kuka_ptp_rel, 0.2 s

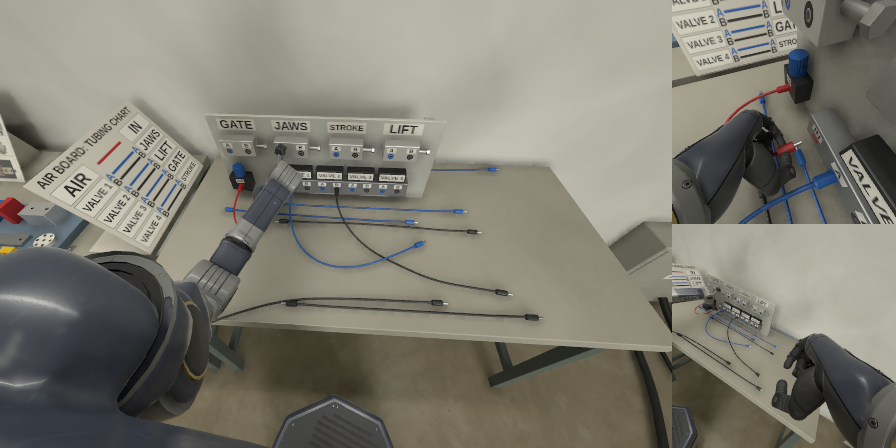R joints 85 85 -43 61 119 -109 -33, 381 -474 1271, 1 45 -90, 82 51 26, 10, tips 17 29 106, 18 64 108, 6 44 74, -10 40 66, -21 39 59. L joints 42 42 -46 64 -6 -82 122, 587 466 897, 51 3 -86, 35 -92 17, 3, tips 19 -34 106, 19 -58 107, 7 -45 62, -11 -44 55, -22 -42 51. Torso joints 656. Base. Head 24 50. Camera 104 30 1513, 59 26 -77, 41 -91 0

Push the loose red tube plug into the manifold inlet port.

R: GRIP(9.4)
L: PTP_REL {A1 -1.21, A2 1.42, A3 0.56, A4 -2.92, A5 0.50, A6 1.30, A7 0.23}
L: GRIP(0.0)
